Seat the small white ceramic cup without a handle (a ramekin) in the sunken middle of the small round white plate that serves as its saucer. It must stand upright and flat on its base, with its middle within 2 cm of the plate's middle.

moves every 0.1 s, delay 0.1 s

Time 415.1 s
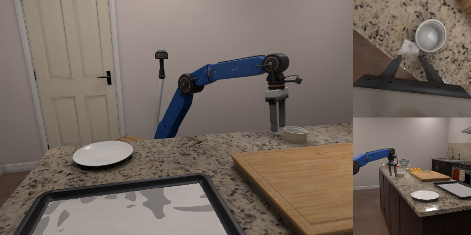C517 R610580482511599488429499430073

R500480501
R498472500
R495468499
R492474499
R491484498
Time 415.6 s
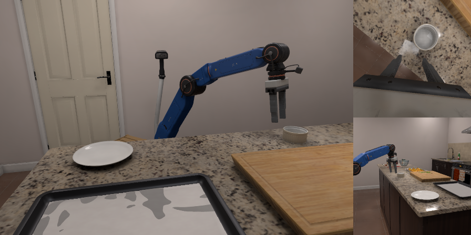C517 R608568481511599487429499430073

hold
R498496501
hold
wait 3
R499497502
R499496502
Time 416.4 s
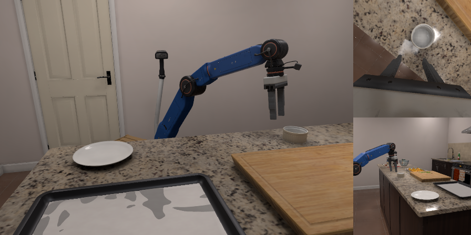C517 R607566481511599488429499430073

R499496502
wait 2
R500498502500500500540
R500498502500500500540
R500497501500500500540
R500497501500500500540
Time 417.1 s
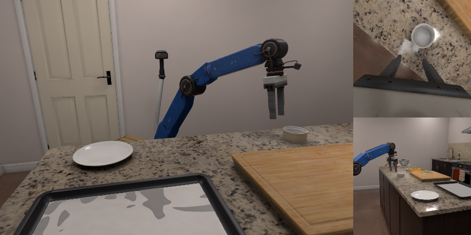C517 R607565481511599488429499430105

R499498501500500500510
R499498502
R502498497499500499513
R508500484497501497500
R514504469495502495500
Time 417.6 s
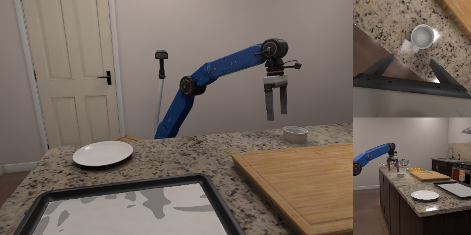C517 R607566480512598487429499430128

R519507458493503494500
R520513458493503495500
R517521468495502496500
R512525481
R507521491
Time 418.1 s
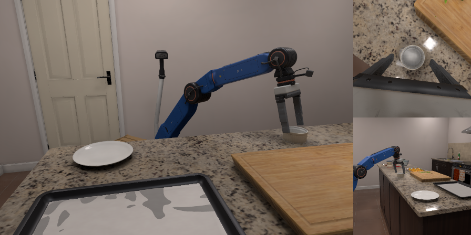C517 R616574461519596478426499433128

R504513497499500499500
R501504500
hold
hold
R500498501500500500460
R500498501500500500460
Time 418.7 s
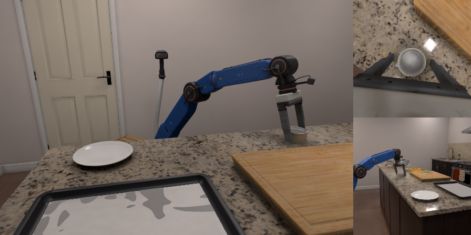C517 R618579459520595477426499433128

R500498501500500500460
hold
R500497501500500500462
hold
R499494502
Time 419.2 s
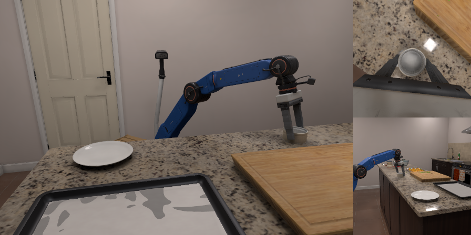C517 R618579459520595477426499433089

R499487502
R499477501
R498469501
R495468500
R491476499
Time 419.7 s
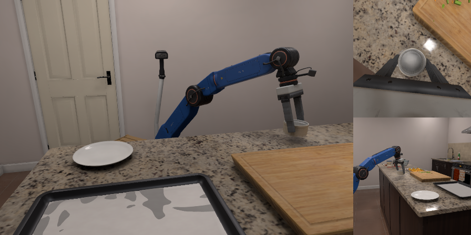C517 R617569459520595477426499433089

R490485499
hold
hold
hold
hold
